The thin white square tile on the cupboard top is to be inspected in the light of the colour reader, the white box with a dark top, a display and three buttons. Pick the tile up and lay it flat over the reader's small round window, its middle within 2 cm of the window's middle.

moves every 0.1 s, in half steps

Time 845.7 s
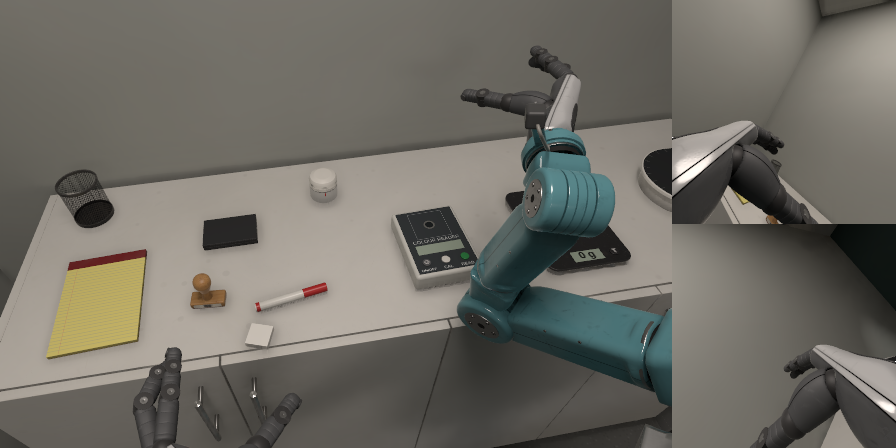C547 R557575384452506588585481548096t515488623i521606624m504606625e560650343 L473600291518519597592532477096t515512623i521394624m504394625e475662202

hold
Rm500498500
Ri498500500m500481499
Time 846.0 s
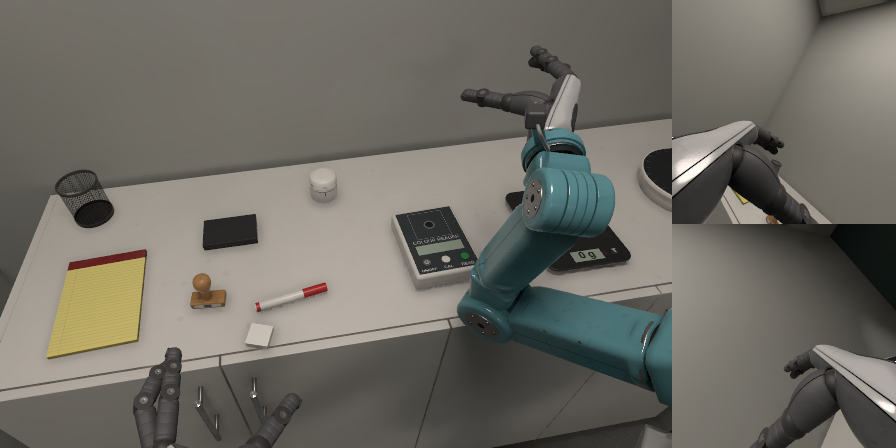C547 R557575384452506588585480548096t515488623i521606624m504606625e560650343 L473600291518519597592532477096t515512623i521394624m504394625e475662202

Ri496500500m500456485
Ri495500500m501446462
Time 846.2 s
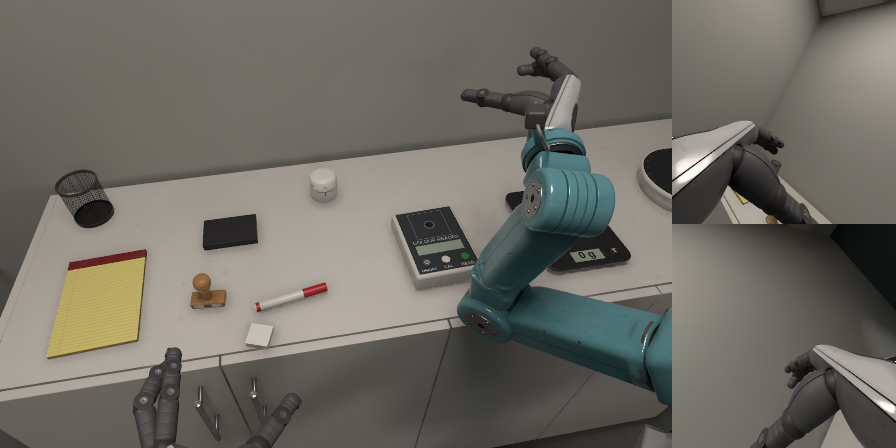C547 R557575384452506588585480548085t515488623i518605624m504571617e560650343 L473600291518519597592532477096t515512623i521394624m504394625e475662202

Rm502460457
Ri498500500m502483470
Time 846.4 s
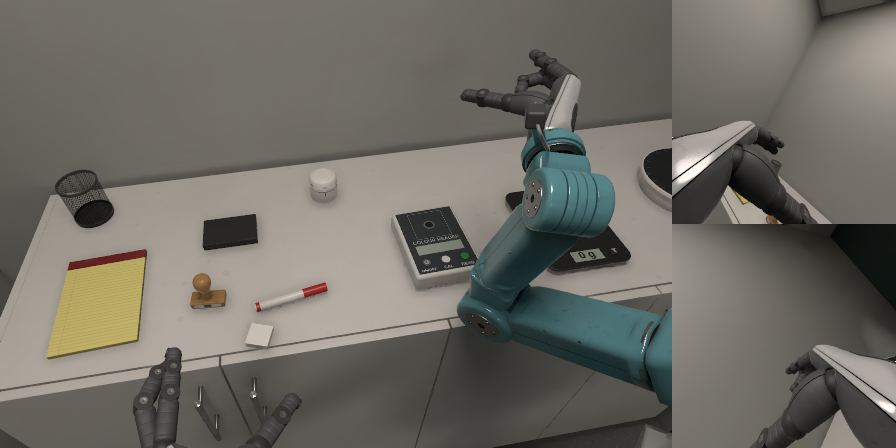C547 R557575384452506588585481548072t515488623i516604624m505545585e560650343 L473600291518519597592532477096t515512623i521394624m504394625e475662202

Rm501496488
Rm500499494
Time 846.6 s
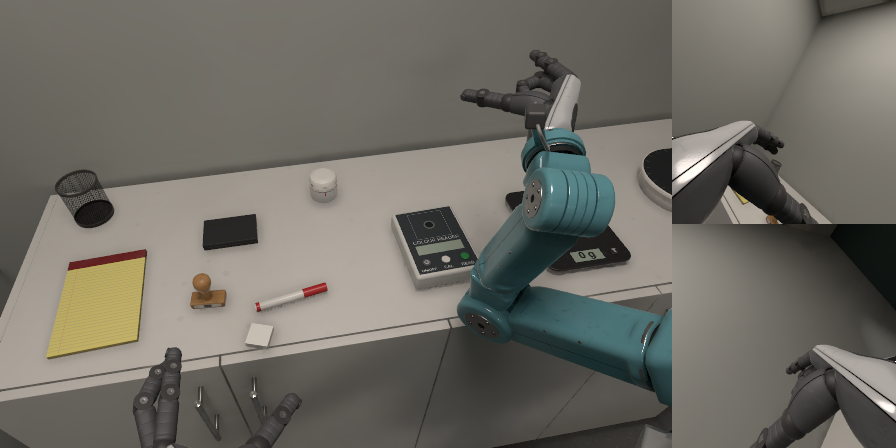C547 R557575384452506588585481548072t515488623i516605624m506544579e560650343 L473600291518519597592532477096t515512623i521394624m504394625e475662202

Rm500500495
R496500499500498500500
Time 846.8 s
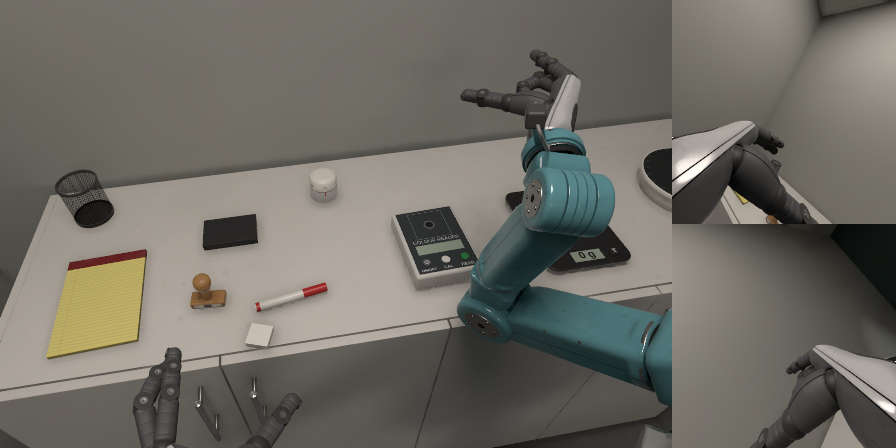C547 R557575384452506588585481548072t515488623i516605624m506543575e560650343 L473600291518519597592532477096t515512623i521394624m504394625e475662202

R477498496501494499500e500500500
R443494489504484498500e499498501
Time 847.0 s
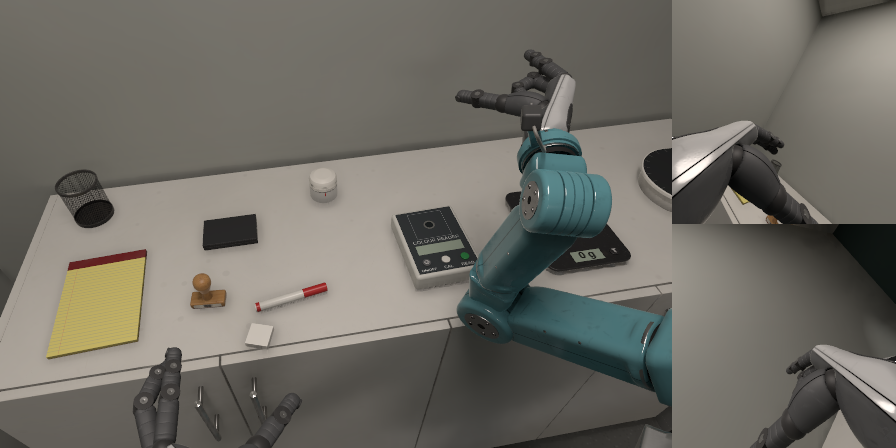C547 R553575383449505586584480551072t515488623i516606624m506544574e560650343 L473600291518519597592532477096t515512623i521394624m504394625e475662202

R405494480505474497500e499496501
R373500468504464496500e497496500
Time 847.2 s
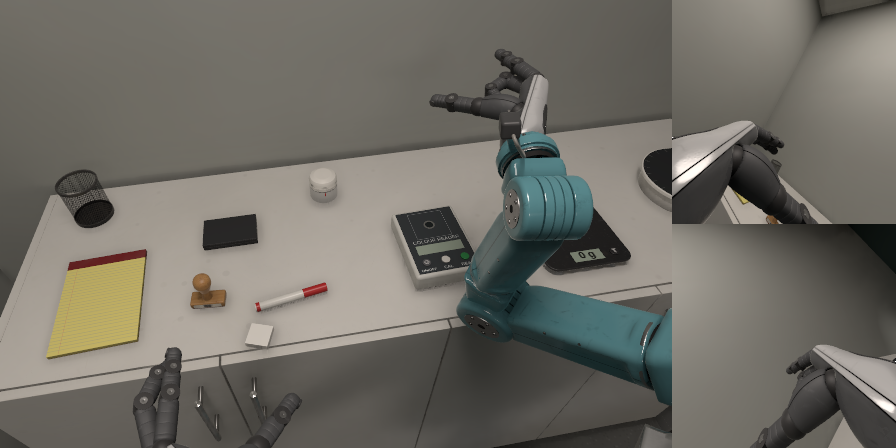C547 R542574381441504580578478559072t515488623i516606624m506544574e559649343 L473600291518519597592532477096t515512623i521394624m504394625e475662202

R344514453502456494500e497496500
R323536437498450490500e499496501
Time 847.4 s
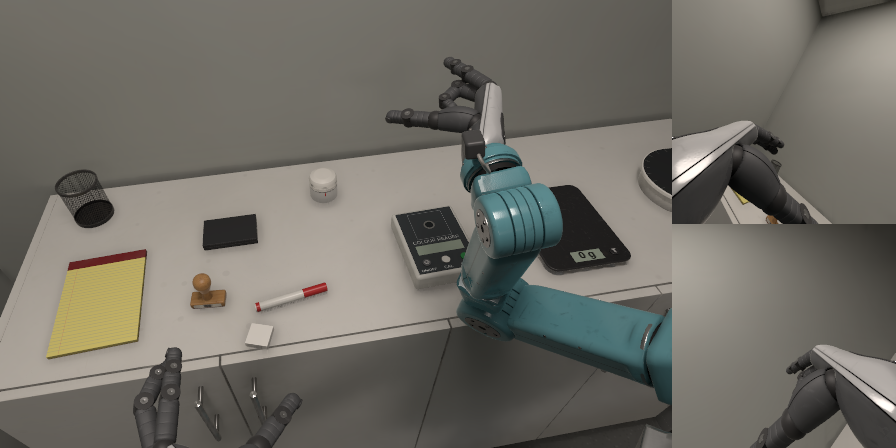C547 R524576375428506570567476570072t515488623i516606624m506544574e559649343 L473600291518519597592532477096t515512623i521394624m504394625e475662202

R314566424491448486500e499496501
R316598412483448483500e499496501
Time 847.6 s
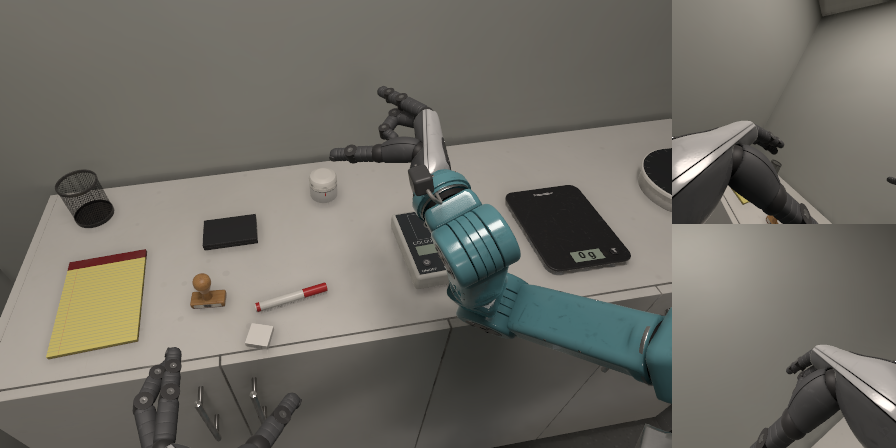C547 R504584367418512555552476582072t515488623i516606624m506544574e559648343 L473600291518519597592532477096t515512623i521394624m504394625e476662202

R331630407477454477500e500496503
R354658411471462472500e500496503
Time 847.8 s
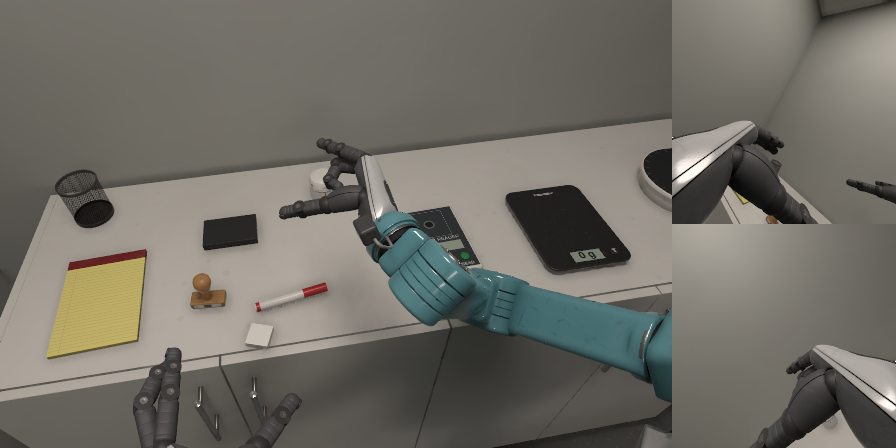C547 R486599357412523541537479591072t515488623i516606624m506544574e558648343 L473600291518519597592532477096t515512623i521394624m504394625e476662202

R384678419468472469500e502498504
R419688434468482467500e502498504
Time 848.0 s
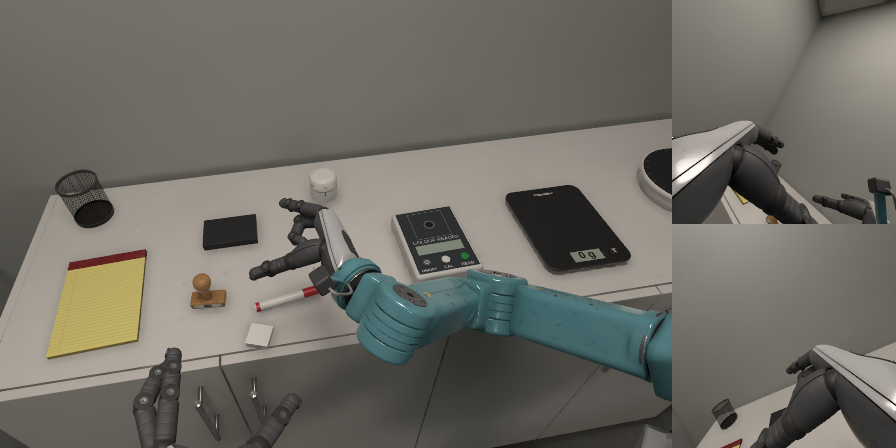C547 R475619348412537530527486595072t515488623i516606624m506544574e558648343 L473600291518519597592532477096t515512623i521394624m504394625e476662202

R452686452469492465500e503498505
R478672467474502469500e504498504
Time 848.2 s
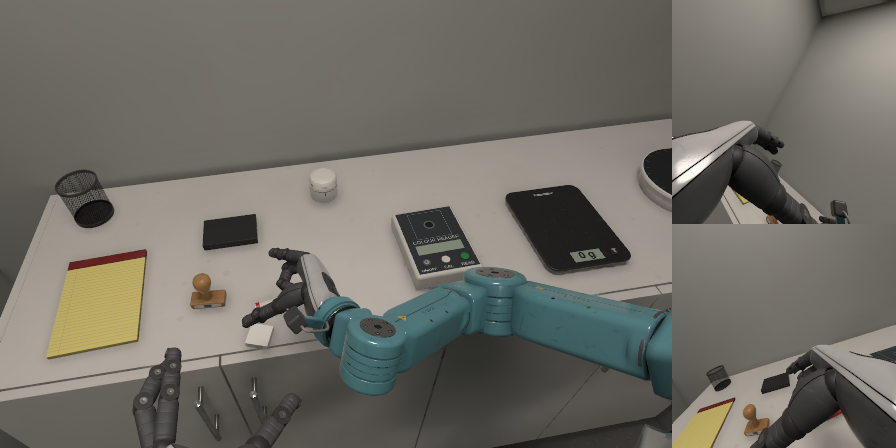C547 R471638344417550525524493597072t515488623i515606624m506544574e559648344 L473600291518519597592532477096t515512623i521394624m504394625e475662202

R497650482478508473500e503498503
R507620493483508477500e502498504
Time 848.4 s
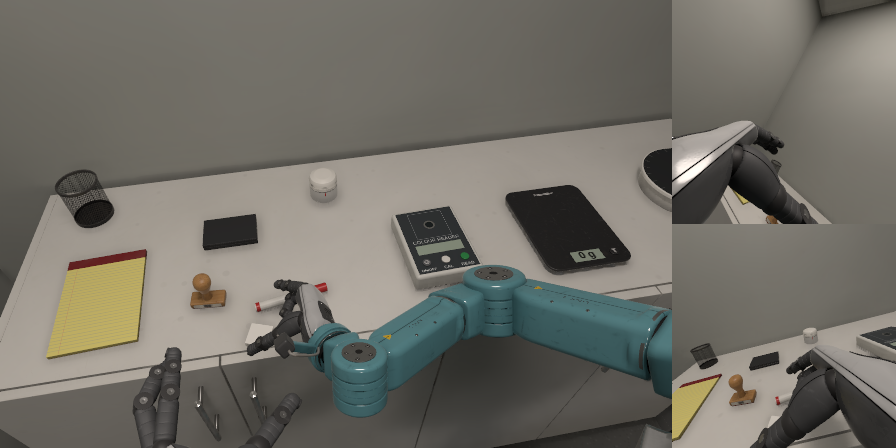C547 R471654342422558524528498596072t515488623i515606624m506544574e559647344 L473600291518519597592532477096t515512623i521394624m504394625e476662202

R511588499488508484500e502500504
R510552501494506489500e501498501
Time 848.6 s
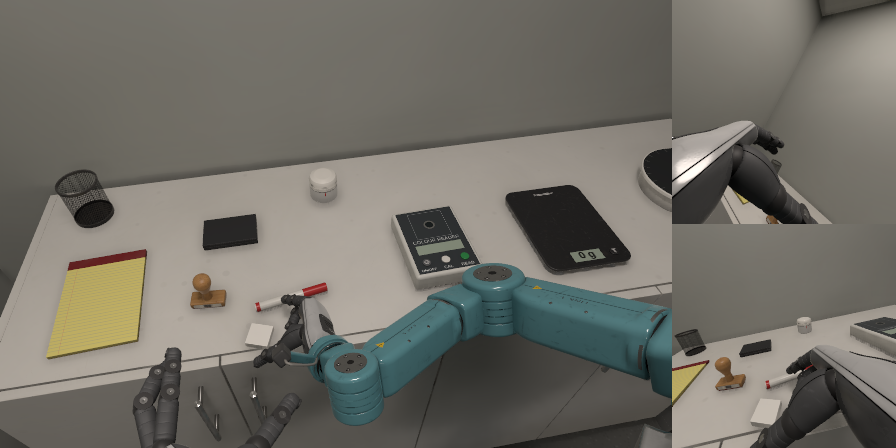C547 R472662342426563524530500595072t515488623i515606624m506544574e559648344 L473600291518519597592532477096t515512623i521394624m504394625e475662202

R506522500e500498500
hold
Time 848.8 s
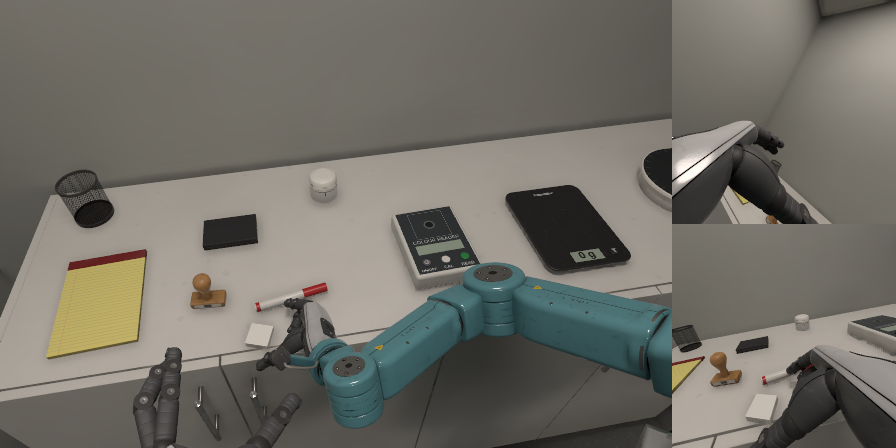C547 R473664342427564524531500595072t515488623i515606624m506544574e559647344 L473600291518519597592532477096t515512623i521394624m504394625e476662202

R500502500
hold
hold
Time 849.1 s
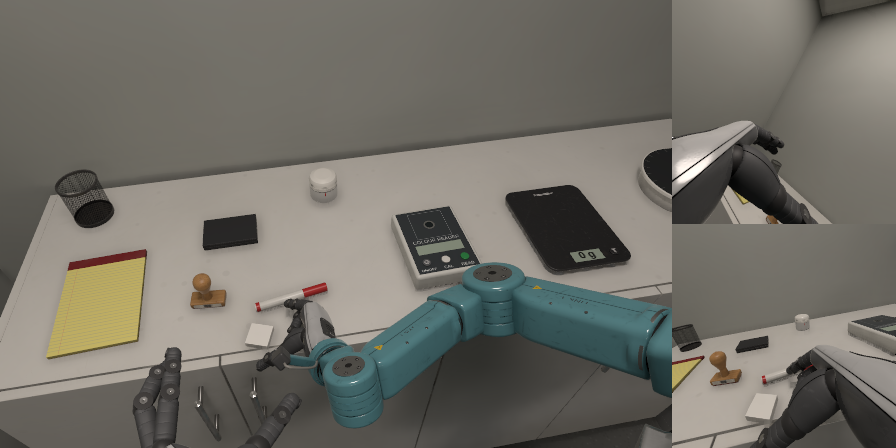C547 R473664342427564524531500595072t515488623i515606624m506544574e559647344 L473600291518519597592532477096t515512623i521394624m504394625e476662202

R489506504t500504501i500497501
R476514509t500509501i500491501
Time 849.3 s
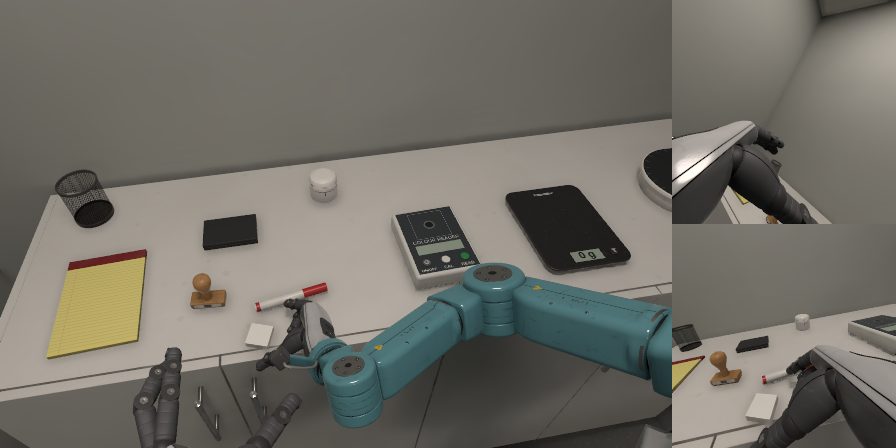C547 R472664342427564524531500595071t515489623i516605624m506544574e559647344 L473600291518519597592532477096t515512623i521394624m504394625e476662202

R472520510t500511501i500489501
R476520509t500513500i500488500
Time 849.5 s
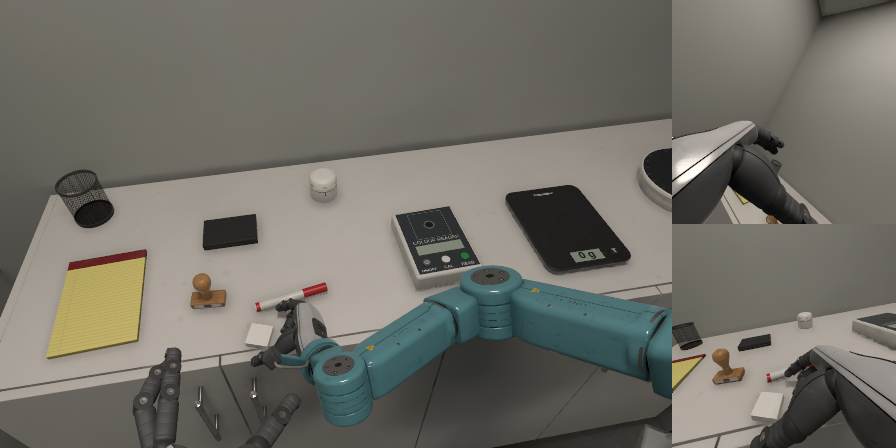C547 R469666344427564524531500595059t515496624i516596625m506544574e558648343 L473600291518519597592532477096t515512623i521394624m504394625e476662202

R479518506t500512500i500487500
R482516505t500512500i500487500
